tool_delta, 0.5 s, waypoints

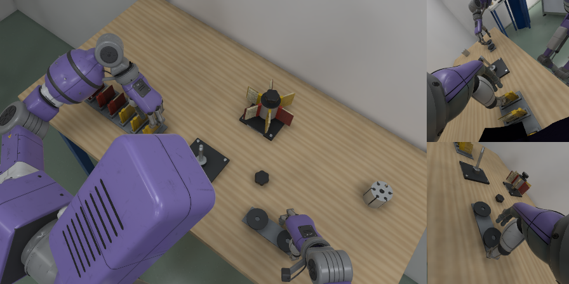R 224 960 239, -1 100 2, -13 -2 99, 73, tips 15 3 125, 24 91 126, 6 91 125, -10 40 66. L -152 907 556, 0 100 0, -80 0 60, 22, tips 15 -28 124, 24 -66 125, 6 -65 125, -10 -40 66. Base. Camera 1852, 3 88 47, 100 -3 0

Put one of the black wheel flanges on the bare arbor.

R499500515499499500494t500504500i500495500m501495500r500500500 L500500500500500500499t500500500i500500500m500500500r500501499
